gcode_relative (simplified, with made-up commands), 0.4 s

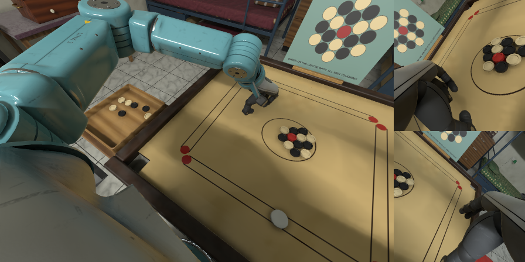R 526 -211 871, 0 0 -100, 100 0 0, 96, tips 15 -12 123, 21 106 124, 4 106 125. L 613 147 768, 0 1 -100, -95 33 1, 25, tips 16 -19 107, 16 -75 108, 7 -43 74. Camera 221 49 1143, 44 40 -81, 67 -74 0

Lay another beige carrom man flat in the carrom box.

T2 G91 G1 X40.1 Y-69.5 Z-16.6 A-0.2 B0.0 C-0.6 S24.8
